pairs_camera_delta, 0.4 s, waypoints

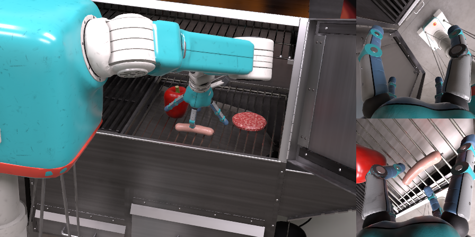R 51 -6 1717, -6 67 74, -26 71 -66, 52, tips 0 -33 123, 88 0 115, 0 32 123, -86 0 117. L -372 -219 1540, -6 89 46, 98 15 -16, 126, tips 0 73 123, 73 0 123, 0 -73 123, -73 0 123. Camera 1079, 6 -89 -46

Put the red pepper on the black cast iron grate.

R: position x=-23 y=-74 z=-3 rotation rx=+6.4 ry=+7.2 rz=+13.9 grip=+14 thumb thumb_x=+0 thumb_y=-6 thumb_z=+0 index index_x=+6 index_y=+0 index_z=-5 middle middle_x=+0 middle_y=+7 middle_z=+0 ring ring_x=-10 ring_y=+0 ring_z=-8 | L: position x=+0 y=+1 z=+0 rotation rx=+0.1 ry=+0.0 rz=+0.0
